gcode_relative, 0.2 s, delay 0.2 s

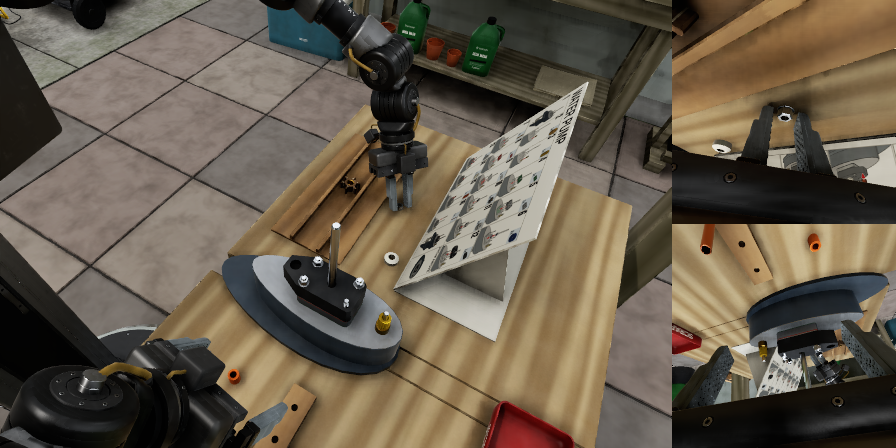R 466 -7 992, 17 56 -81, -96 29 0, 110. L 561 489 817, 30 -36 -88, 77 64 0, 23. Base. Camera 602 -128 1468, -18 61 -77, 94 34 5

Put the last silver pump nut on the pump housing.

T2 G91 G1 X-0.5 Y-0.5 Z0.1 A0.0 B0.0 C-0.3 S0.0
